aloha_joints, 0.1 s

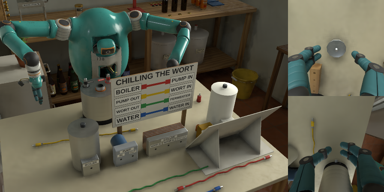R joints 79 98 -79 105 -78 77 18, 391 -454 973, 0 0 -100, -100 -9 0, 21, tips 0 -20 146, 12 19 147, -12 18 146. L joints 78 67 -88 97 -92 67 55, 458 289 834, 0 0 -100, 99 14 0, 79, tips 0 50 146, 12 -47 147, -12 -47 147. Torso joints 486. Base. Camera 1815 -509 1877, -76 35 -55, 40 91 2
[1.358, 1.166, -1.534, 1.693, -1.604, 1.162, 0.961, 0.63, 0.000, 0.050, 0.146, 0.012, -0.047, 0.147, -0.012, -0.047, 0.147, 1.378, 1.716, -1.383, 1.825, -1.367, 1.345, 0.307, 0.17, 0.000, -0.020, 0.146, 0.012, 0.019, 0.147, -0.012, 0.018, 0.146, 0.486, 0.000, 0.000, 0.000]

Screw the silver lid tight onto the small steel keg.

[1.325, 1.137, -1.543, 1.665, -1.631, 1.130, 0.964, 0.63, 0.000, 0.049, 0.146, 0.012, -0.048, 0.147, -0.012, -0.048, 0.147, 1.378, 1.717, -1.382, 1.826, -1.368, 1.345, 0.307, 0.17, 0.000, -0.020, 0.145, 0.012, 0.019, 0.147, -0.012, 0.018, 0.146, 0.486, 0.000, 0.000, 0.000]
